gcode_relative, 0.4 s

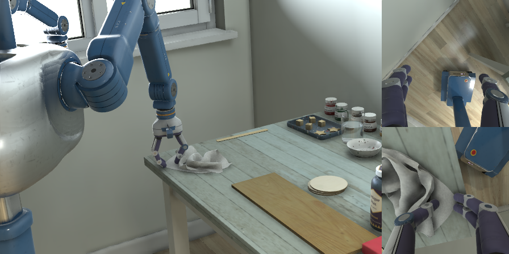R 507 -208 17, 1 -1 -100, -50 87 -1, 26, tips 0 -20 146, 12 24 147, -12 23 147. L 658 225 187, 0 0 -100, 0 -100 0, 126, tips 0 75 145, 12 -74 147, -12 -74 147. Camera -1117 -874 759, 88 32 -34, 31 -95 -8

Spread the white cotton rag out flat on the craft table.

T1 G91 G1 X3.4 Y-5.7 Z0.3 A0.0 B0.0 C0.0 S11.9
T1 M100 (thumb) 0.0 6.0 -0.3
T1 M100 (index) 0.0 -5.1 -0.2
T1 M100 (middle) 0.0 -6.1 -0.3
